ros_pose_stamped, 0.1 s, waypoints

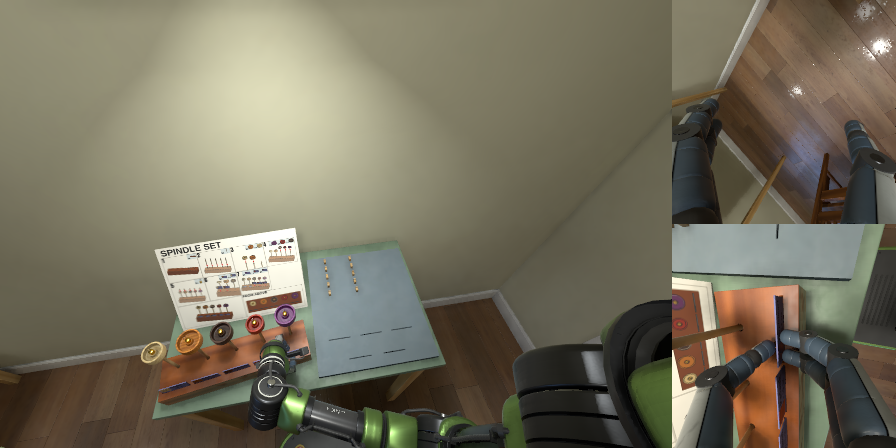R 352 93 884, 31 -15 -94, -94 -19 -28, 6, tips 0 -18 145, 12 5 144, -12 5 144. L 112 749 827, 30 29 -91, -71 -57 -42, 126, tips 0 75 145, 12 -74 147, -12 -74 147. Base. Head -9 49. Camera 109 -9 1716, 65 -10 -75, -15 -99 0
right_pose: {position: {x: 0.3521, y: 0.0931, z: 0.8838}, orientation: {x: -0.753, y: 0.634, z: -0.171, w: 0.044}}
right_gripper: {position: 0.0056}
right_thumb: {thumb_x: 0.0000, thumb_y: -0.0179, thumb_z: 0.1449}
right_index: {index_x: 0.0115, index_y: 0.0049, index_z: 0.1442}
right_middle: {middle_x: -0.0115, middle_y: 0.0047, middle_z: 0.1442}
left_pose: {position: {x: 0.1120, y: 0.7489, z: 0.8265}, orientation: {x: -0.883, y: 0.417, z: -0.075, w: 0.200}}
left_gripper: {position: 0.1261}
left_thumb: {thumb_x: 0.0000, thumb_y: 0.0752, thumb_z: 0.1454}
left_index: {index_x: 0.0115, index_y: -0.0741, index_z: 0.1465}
left_middle: {middle_x: -0.0115, middle_y: -0.0741, middle_z: 0.1465}
base: {forward: 0.0000, left: 0.0000, turn_left: 0.000}
head: {pan: -0.152, tilt: 0.850}

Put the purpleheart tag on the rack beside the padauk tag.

right_pose: {position: {x: 0.3521, y: 0.0931, z: 0.8839}, orientation: {x: -0.753, y: 0.634, z: -0.171, w: 0.044}}
right_gripper: {position: 0.0079}
right_thumb: {thumb_x: 0.0000, thumb_y: -0.0221, thumb_z: 0.1457}
right_index: {index_x: 0.0115, index_y: 0.0039, index_z: 0.1441}
right_middle: {middle_x: -0.0115, middle_y: 0.0037, middle_z: 0.1441}
left_pose: {position: {x: 0.1116, y: 0.7493, z: 0.8262}, orientation: {x: -0.883, y: 0.417, z: -0.075, w: 0.200}}
base: {forward: 0.0000, left: -0.0004, turn_left: 0.000}
